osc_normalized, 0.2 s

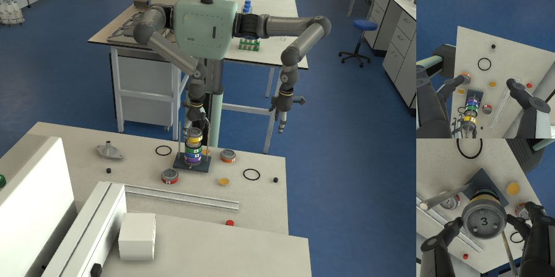R 484 49 195, 1 0 -100, -82 57 -1, 75, tips 0 -50 145, 23 77 145, 0 43 146, -23 77 145. L 485 428 313, -1 -1 -100, 98 18 -1, 79, tips 0 49 145, 23 -102 129, 0 -48 147, -23 -100 131. Base. Camera 1869 276 1162, -81 -9 -58, -16 98 7

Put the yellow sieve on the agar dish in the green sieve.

[0.002, 0.000, -0.026, 0.000, 0.000, 0.000, 0.04, 0.000, 0.000, 0.000, 0.000, 0.000, 0.000, 0.000, 0.000, 0.000, 0.000, 0.000, 0.000, 0.000, 0.000, 0.000, 0.000, 0.000, 0.000, -0.26, 0.000, 0.000, 0.000, 0.000, 0.000, 0.000, 0.000, 0.000, 0.000, 0.000, 0.000, 0.000, 0.000, 0.000, 0.000]
